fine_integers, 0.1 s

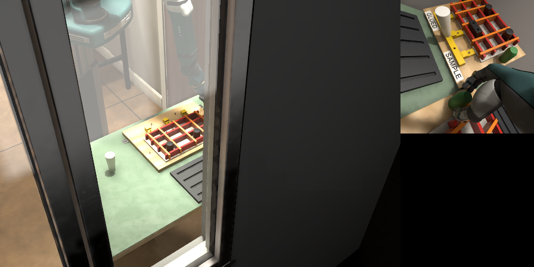R 573 39 48, -5 2 -100, 100 1 -5, 47, tips 15 15 125, 24 78 126, 7 78 125. Base. Camera 1104 -1374 1257, -29 69 -66, 92 39 1
57274,3900,4837,-21691,-21980,374,4718,1547,1544,12462,2403,7765,12574,657,7759,12545,0,0,0

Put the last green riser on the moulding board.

57280,3904,5477,-21723,-21977,394,4645,1549,1572,12466,2417,7817,12597,672,7756,12544,0,0,-3
